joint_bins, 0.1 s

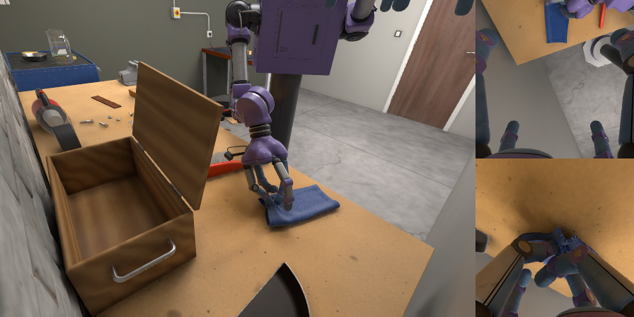R joints 21 -4 95 40 -105 -76, 708 -177 25, 49 20 -85, -37 93 1, 2, tips 0 -7 177, -23 0 138, 0 15 180, -72 0 179. L joints 116 -20 2 79 -158 156, 685 -7 500, 0 0 -100, -44 -90 0, 195, tips 0 110 179, 110 0 179, 0 -110 179, -110 0 179. Camera 1196 -324 478, -84 7 -54, 5 100 5

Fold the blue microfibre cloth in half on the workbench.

128 128 129 128 127 129 0 128 128 128 128 128 128 128 128 128 128 128 128 128 128 128 128 128 128 255 128 128 128 128 128 128 128 128 128 128 128 128
